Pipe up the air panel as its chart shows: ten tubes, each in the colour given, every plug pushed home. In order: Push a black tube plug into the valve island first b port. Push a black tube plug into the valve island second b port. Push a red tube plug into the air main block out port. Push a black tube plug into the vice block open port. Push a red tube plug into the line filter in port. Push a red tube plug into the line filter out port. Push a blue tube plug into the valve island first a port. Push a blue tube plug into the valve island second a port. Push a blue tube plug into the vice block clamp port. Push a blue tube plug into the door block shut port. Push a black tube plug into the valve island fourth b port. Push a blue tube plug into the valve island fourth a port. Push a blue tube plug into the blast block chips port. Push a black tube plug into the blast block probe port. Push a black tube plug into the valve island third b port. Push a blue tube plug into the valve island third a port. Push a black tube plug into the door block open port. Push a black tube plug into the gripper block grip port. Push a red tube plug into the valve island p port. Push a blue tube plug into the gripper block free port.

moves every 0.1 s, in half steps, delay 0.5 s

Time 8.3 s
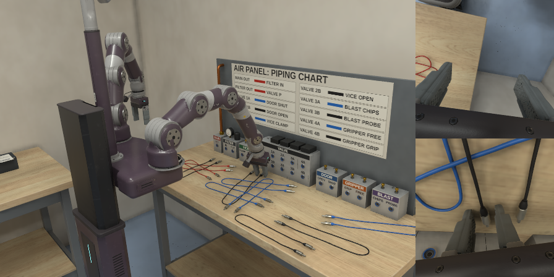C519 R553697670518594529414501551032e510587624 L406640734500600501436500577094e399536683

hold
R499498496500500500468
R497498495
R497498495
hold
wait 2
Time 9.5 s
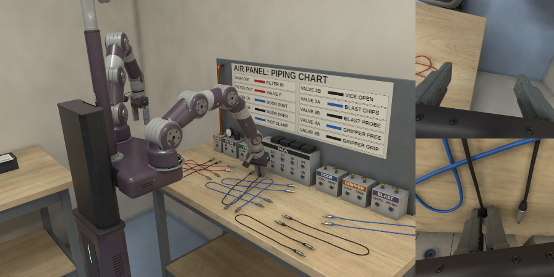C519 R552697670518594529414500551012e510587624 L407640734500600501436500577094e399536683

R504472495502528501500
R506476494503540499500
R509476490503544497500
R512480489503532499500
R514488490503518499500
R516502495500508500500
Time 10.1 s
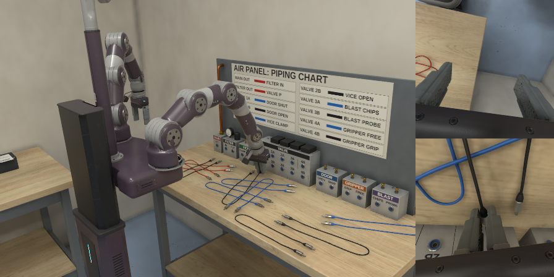C519 R553691669519594529416500555012e509582623 L407640734500600501436500577094e399536683

R516512501
R510510501
hold
hold
hold
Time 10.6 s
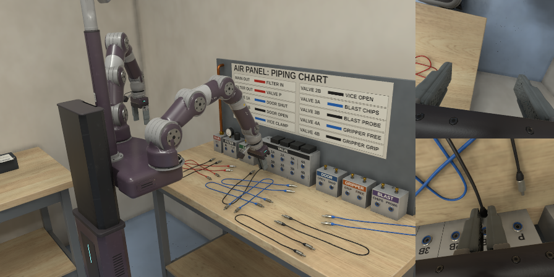C519 R555687668528593524436500577012e507578624 L406640734500600501436500577094e399536683

hold
hold
hold
hold
hold
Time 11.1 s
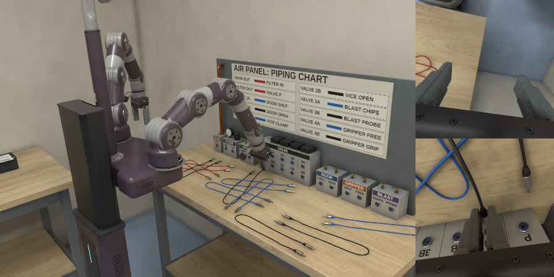C519 R558688668528593523437500577012e508580624 L407640734500600501436500577094e399536683

hold
R504498501
R511496506501500498500
R515496511
R519496514
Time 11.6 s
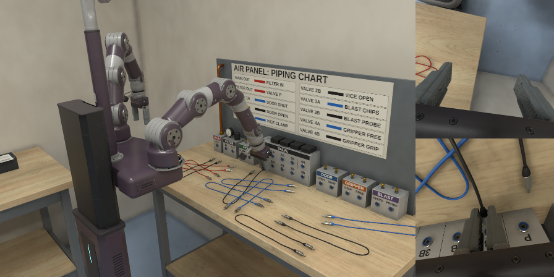C519 R558688668528593523437500577012e508580624 L407640734500600501436500577094e399536683

R517498512
R514498509
R507498504
R503498503503500499500
hold
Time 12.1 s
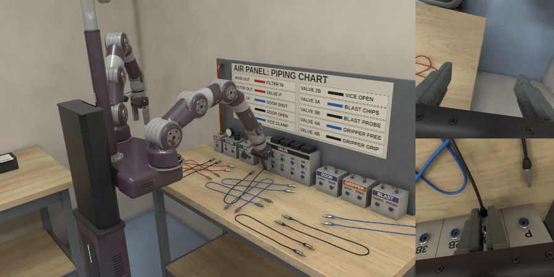C519 R560688670529593523437500577012e509582624 L407640734500600501436500577094e399536683

hold
R504496501
hold
hold
R508498507503500497500
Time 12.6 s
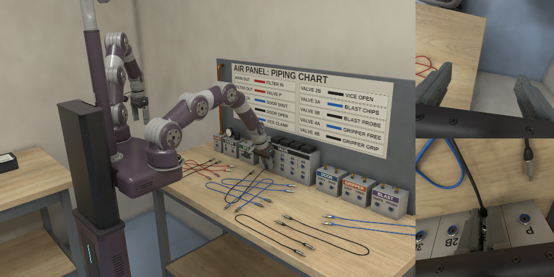C519 R562688671529593523437500578012e510584625 L406640734500600501436500577094e399536683

R513498511
R517496514503500497500
R520496515504500495500
R520496515
hold
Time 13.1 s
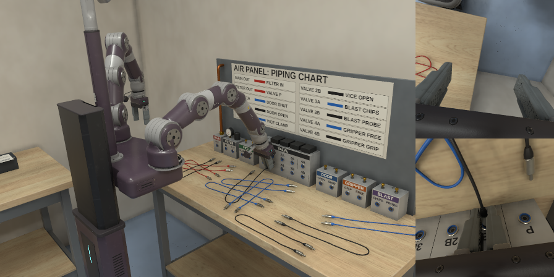C519 R562688672529593523437500578012e510584625 L407640734500600501436500577094e400536683

R507496504503500497500
R502496501
R499496497503500499500
R495498496500500500500
R494498494
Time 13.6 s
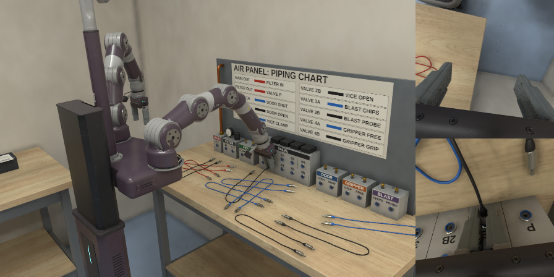C519 R564689673529593523437500578012e510587625 L406640734500600501436500577094e400536683

hold
hold
R499496497501500498500
hold
hold
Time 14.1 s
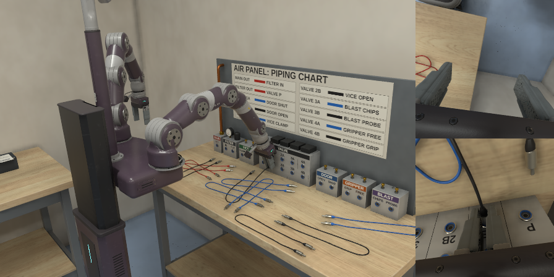C519 R564688673530592524437500578012e510585625 L407640734500600501436500577094e400536684

hold
R499498497
hold
hold
hold
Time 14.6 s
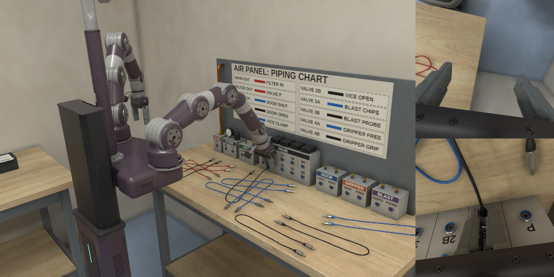C519 R564689673531592524437501578012e510585625 L406640734500600501436500577094e399536683

R499498497500500500520
hold
hold
R490486493499500502500
R477466486499498504500
R460454493
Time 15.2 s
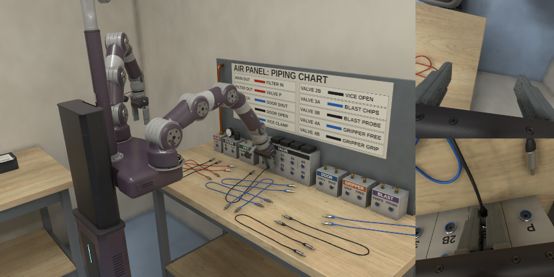C519 R564689673531592524437501578014e510585625 L407640734500600501436500577094e399536683

R448456506
R435468525499498502500
R423482543499496502500
R412490558499494502500
R403494567499494502500
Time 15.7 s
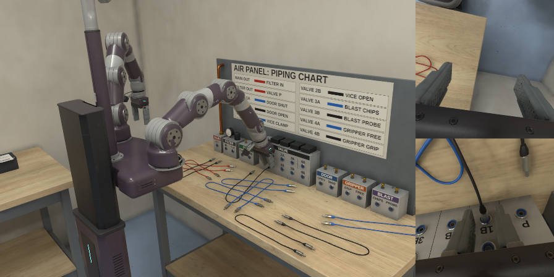C519 R561684672529593524437500577032e509581625 L407640734500600501436500577094e399536683

R396496574499494502500
R396498576499492502500
R399498573499492502500
R399498573499492502500
R399500573499492502500
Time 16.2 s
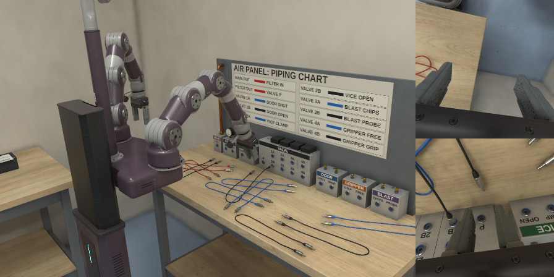C519 R542678682528593524434500575032e498573629 L407640734500600501436500577094e399536683

R399502573501492503500
R404508570501494503500
R413512562499496502500
R433520546499496502500
R462526526
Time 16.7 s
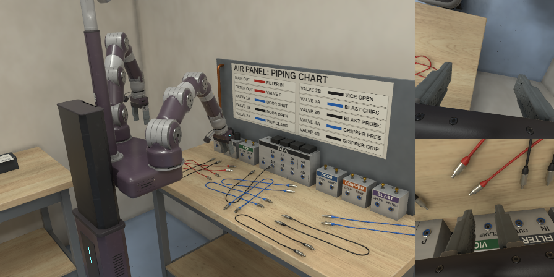C519 R515678703526593524430501571032e482576640 L406640734500600501436500577094e400536683

R484522512
R497510501
hold
hold
hold
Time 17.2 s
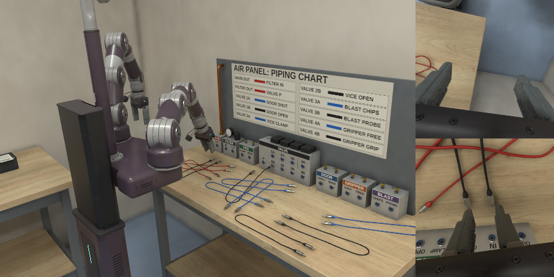C519 R493682719524594524427501568032e469587648 L406640734500600501436500577094e400536683

hold
R505516504502498501500
R511534510
R513546513500498500500
R511544512
R508534507
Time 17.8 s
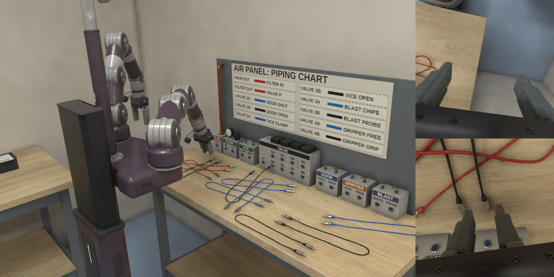C519 R492684720523594525426500568032e468590649 L406640734500600501436500577094e400536683

R505520504
R501512498
R499508497
hold
hold
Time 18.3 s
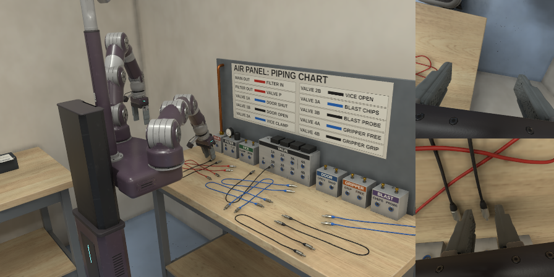C519 R494693723523594525426500567032e469601650 L407640734500600501436500577094e400536683

hold
R499502496500498500468
R497502495
hold
hold
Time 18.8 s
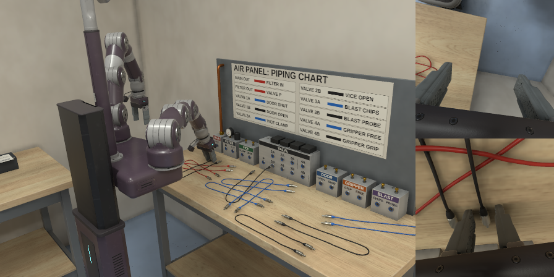C519 R495697723523594526426500567032e469606650 L406640734500600501436500577094e400536683

hold
hold
hold
hold
hold
hold
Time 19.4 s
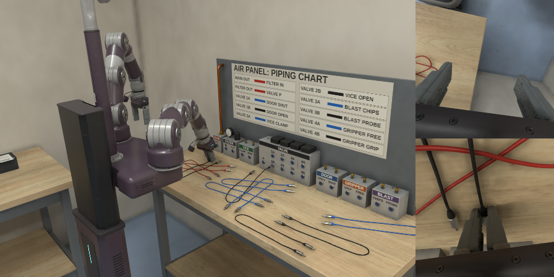C519 R495697723523594526425500566012e469605650 L407640734500600501436500577094e400536683

R502478494
R506454487
R521440475502502501500
R534444459
R554454437500504500500
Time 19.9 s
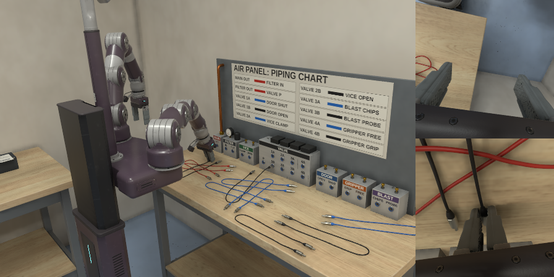C519 R495697723523594526425500566012e469605650 L406640734500600501436500577094e400536683

R571466422498504499500
R583474411498506499500
R586478408498506499500
R585480405498506499500
R587480404498506499500
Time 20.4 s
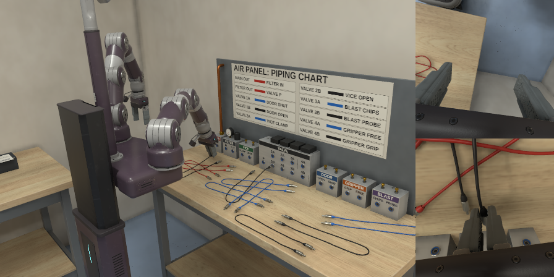C519 R499687719523594527425499567012e472591648 L406640734500600500436500577094e399536683

R587480404498508499500
R587480406500508500500
R587482406500506500500
R587480406498506499500
R587480406498508499500
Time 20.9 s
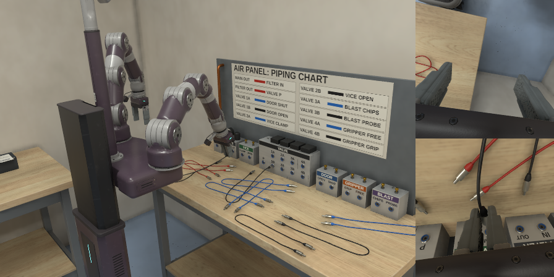C519 R519680697524594525428499570012e484576638 L407640734500600500436500577094e400536683

R588482409
R587486419500506500500
R582492436
R569506468499504497500
R555522499
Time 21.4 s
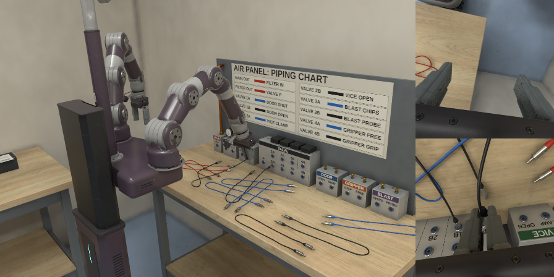C519 R542676673525594524432499573012e498567625 L407640734500600500436500577094e399536683

R536548514
R523564514501502498500
R510560507
R501544503
R498522499
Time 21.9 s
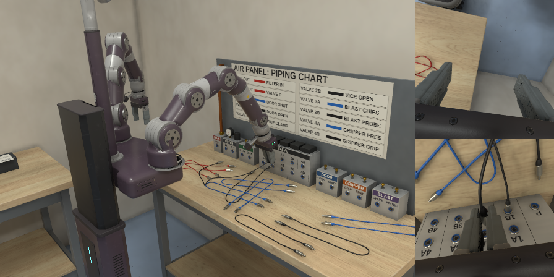C519 R563674655525594523435499576012e509568614 L407640734500600501436500577094e399536683

hold
hold
hold
R502498501
R506496502
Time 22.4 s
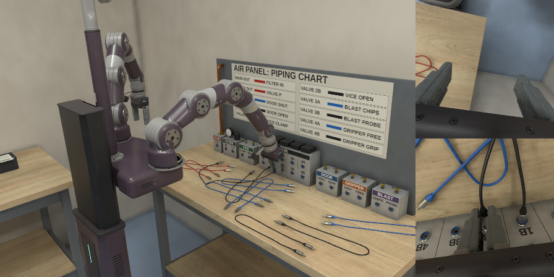C519 R569688658526594522436500577012e514582617 L407640734500600501436500577094e399536683

R509496505
R511496506
R510498507
R510498507
R507498504
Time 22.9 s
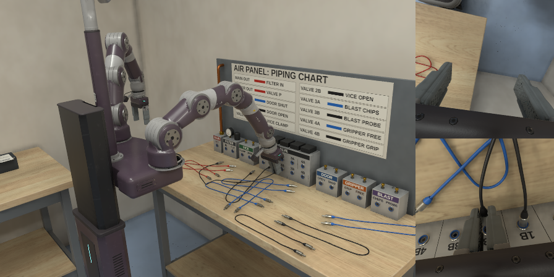C519 R569689658527594522436500577012e514583617 L407640734500600501436500577094e399536683

hold
hold
hold
R507498504
R513498511503502499500
